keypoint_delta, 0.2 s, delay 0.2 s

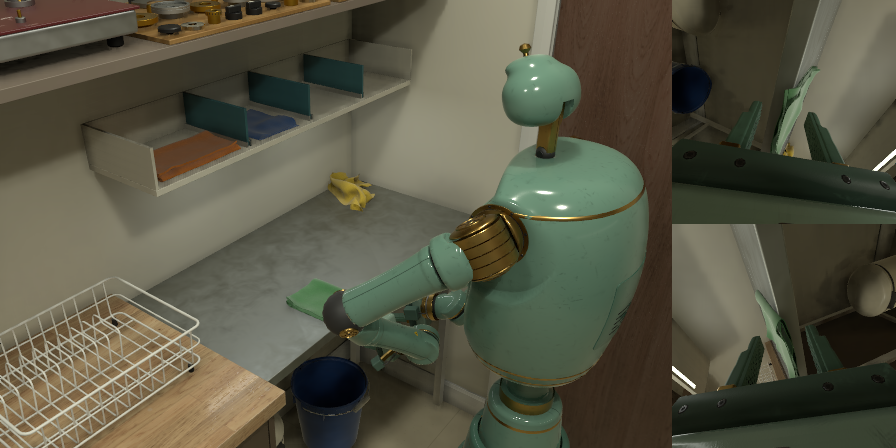R 120 1047 1467, -85 29 44, 24 96 -17, 52. L 47 1050 1367, -69 30 66, -25 -95 18, 53. Base. Camera 1919, 0 48 88, 100 1 0

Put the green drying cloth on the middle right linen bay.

R490524484507471507492475515 L496521497510468508494473517 B500500500
